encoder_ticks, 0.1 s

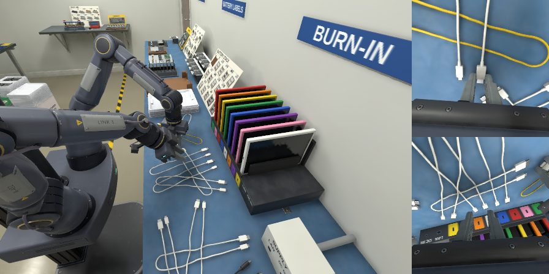R joints -6 16 23 119 -64 33 75, 472 -80 103, 58 14 -80, 1 98 17, 24. L joints -7 37 17 96 -34 60 -77, 469 94 17, 0 0 -100, 88 -48 0, 15. Torso joints 402. Base. Camera 432 -585 607, 20 74 -64, 97 -24 1
1980,2232,2309,3401,1319,2420,2907,24,1971,2468,2239,3145,1663,2733,1169,15,402,0,0,2048

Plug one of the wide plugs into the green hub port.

1980,2232,2308,3401,1319,2420,2907,24,1966,2460,2239,3137,1673,2749,1180,13,402,0,0,2048
